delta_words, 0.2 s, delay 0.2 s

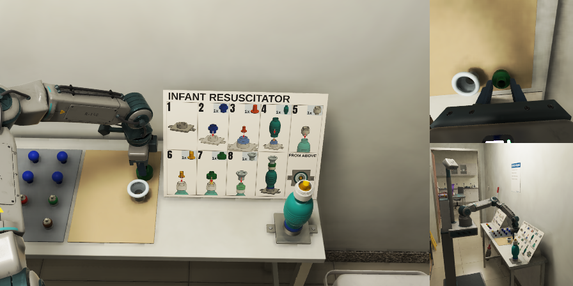R -157 1139 844, 1 100 2, 0 -2 100, 38. Camera 1188, 3 77 63, 100 -4 0

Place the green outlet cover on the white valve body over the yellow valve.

R right 1 down 14 tipaway 0
